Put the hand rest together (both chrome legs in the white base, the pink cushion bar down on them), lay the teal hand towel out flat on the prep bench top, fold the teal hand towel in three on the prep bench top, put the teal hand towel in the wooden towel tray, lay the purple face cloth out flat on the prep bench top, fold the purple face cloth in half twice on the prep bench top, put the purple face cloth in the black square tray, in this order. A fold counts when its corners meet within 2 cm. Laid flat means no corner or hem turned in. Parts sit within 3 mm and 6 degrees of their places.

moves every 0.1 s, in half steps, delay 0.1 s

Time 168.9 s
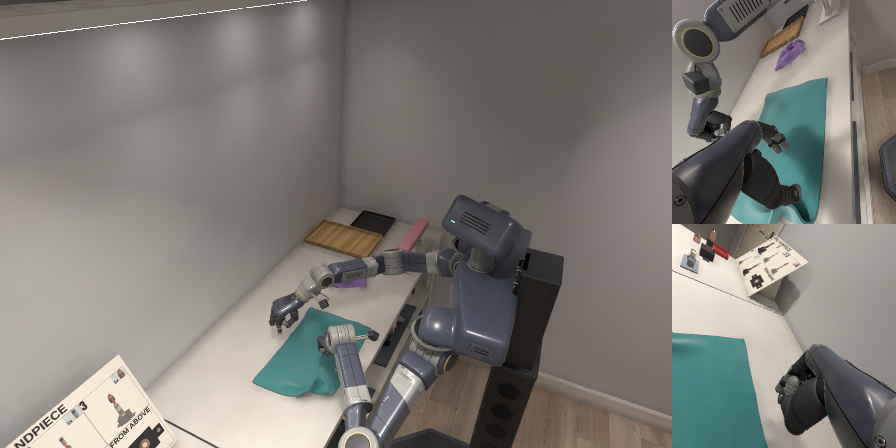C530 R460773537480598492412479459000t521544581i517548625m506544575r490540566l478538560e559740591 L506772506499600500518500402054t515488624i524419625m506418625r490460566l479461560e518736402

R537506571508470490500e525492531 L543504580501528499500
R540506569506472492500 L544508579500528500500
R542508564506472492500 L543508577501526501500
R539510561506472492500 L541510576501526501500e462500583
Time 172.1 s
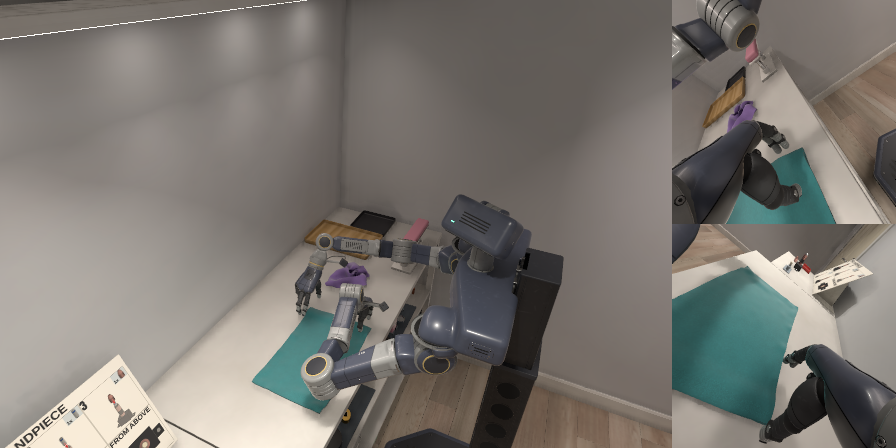C530 R483779578499600500447500415096t515490624i523604625m506605626r490540566l479539560e570737604 L530778553500600500463500407054t515488624i524419625m506418625r490460566l479461560e495737456

hold
hold
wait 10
R501500499500498500500t499512501i500490501m500494499 L501502499
R504504499499498501500t499517501i500485501m500488499 L501506501497502500500
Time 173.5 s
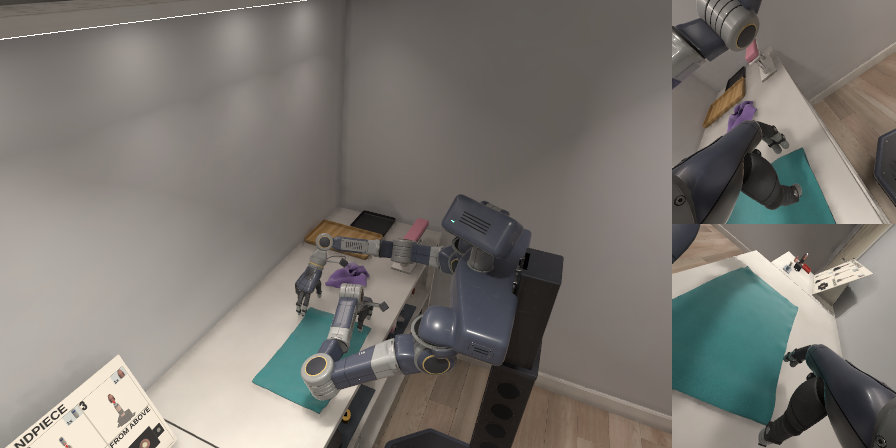C530 R483779578499600500447500415096t516489623i524606624m506606626r490540566l479539560e570737604 L530778553500600500463500407054t515488624i524419625m506418625r490460566l479461560e495737456

R506510503497498503500t500516501i500486501m500489500 L503512506496504501500e498494515
R507516507494496503500t500514500i500488500m500487500 L507518510496504501500
R509520510494496503500t500507500i500489500m500488500 L508522515494504503500
R509524510494496503500t500506500i500496500m500489500 L506526516494504503500
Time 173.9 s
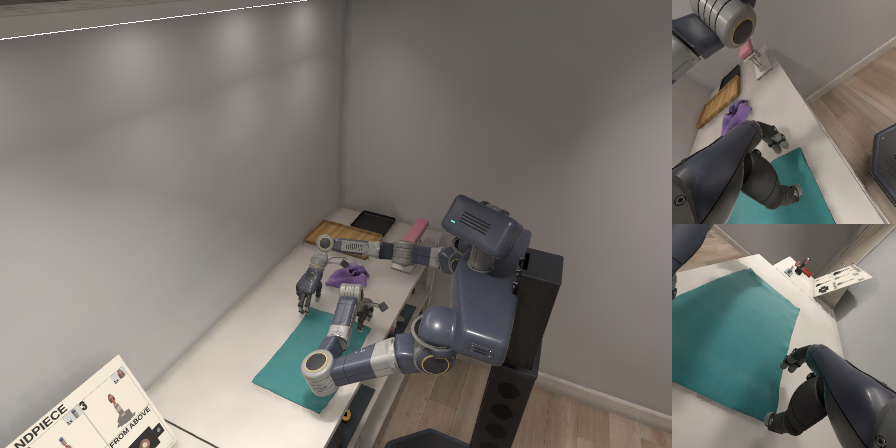C530 R484782579498600497450496414065t515509624i524587626m506590625r490540566l479539560e571738604 L531782554499600497460497408054t515488624i524419625m506418625r490460566l479461560e495736459

R507526507496496504500i500496500m500495500 L505528512496504504500
R504526504497496503500t500503500m501500500e499506496 L503530506497504503500
R501524501t500512499i500493499m500496499r500500498l500500498 L501526501
R501522499t500504500i500498500m500497500r500500499l500500499 L503522500
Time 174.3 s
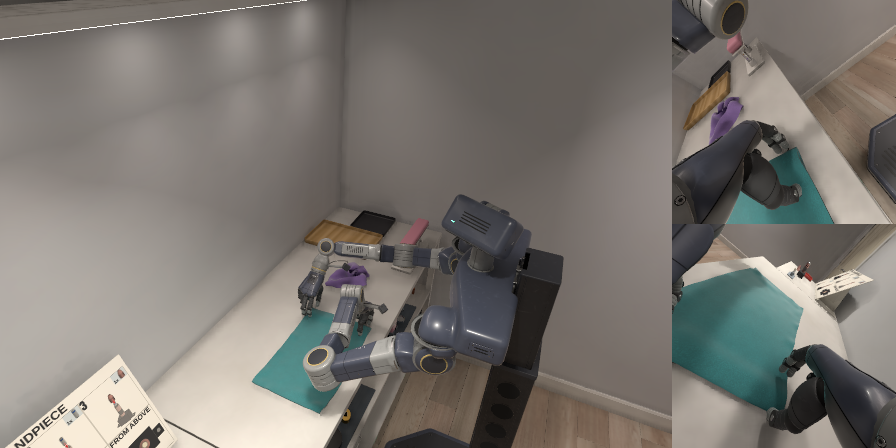C530 R484788581496600494452493413054t515513624i524581625m506584625r490540566l479539560e572741603 L531788557497600493458493410054t515488624i524419625m506418625r490460566l479461560e496738464

R503516497t500497500i500501500m500498500l500499500 L501514499
R501508499r500500501l501500501 L501508499
R501506499t500492501
Rt500493501 L499506499
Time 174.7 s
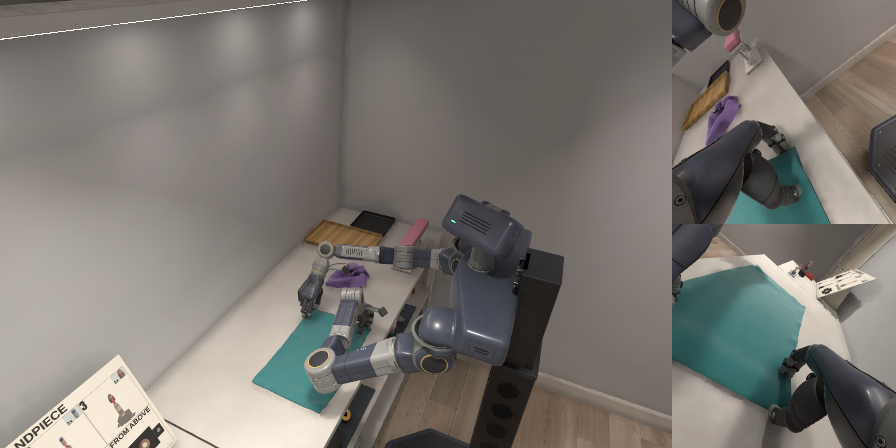C530 R484790580496600494452493412049t515517624i524581625m506581625r490540566l479539559e572742602 L532790557497600495458494410054t515488624i524419625m506419625r490460566l479461560e497740464

R503506503t501492501
Li500499500
Rt501501500i500496500m500496500 Lt500496500i500504500m500504500
Rt500503500i500495500 Lt500495500i500505500m500505500
Rt500504500i500495500m500495500 L500506497
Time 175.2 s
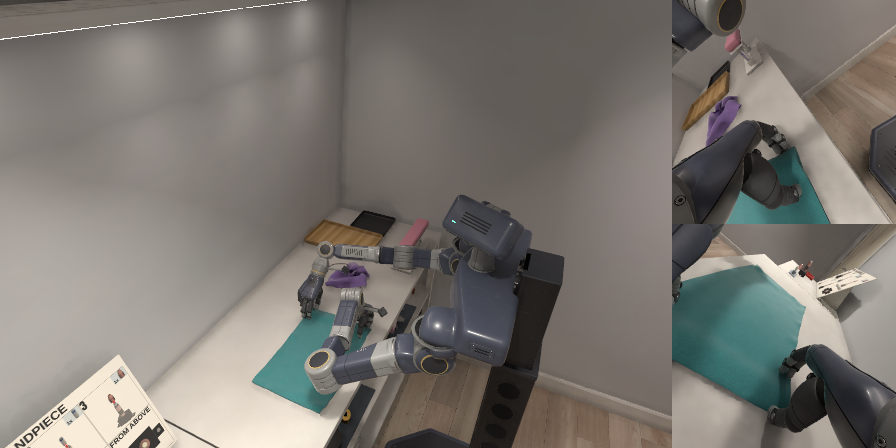C530 R484790580496600494452493412050t515515624i524580625m506580625r490540566l479539559e572742602 L532790557498600495457494410053t515487624i524419625m506419625r490460566l479461560e497740463

Rt500504500i500495500m500496500 Lt500496500i500505500m500505500
Ri500495500m500496500 Lt500496500i500505500m500504500
Rt500503500i500495500m500496500 Lt500496500m500504500
Rt500503500i500495500m500496500 Lt500496500i499500500m500504500
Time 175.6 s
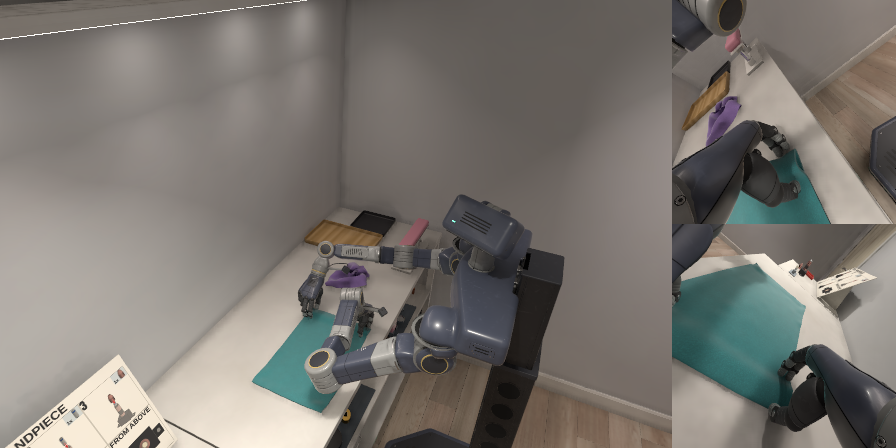C530 R485791581496600494452493413040t515518624i524574625m506574625r490540566l479539559e572742602 L532790557498600495458494410044t515483625i524421625m506426625r490460566l479461560e497740464

Rt500504500i500495500m500496500 Lt500496500m500504500
Ri500495500m500496500 Lt500495500m500504500
Rt500499500i500495500m500496500 Lt500495500m500504500
Ri500494500m500496500 Lt500495500m500504500
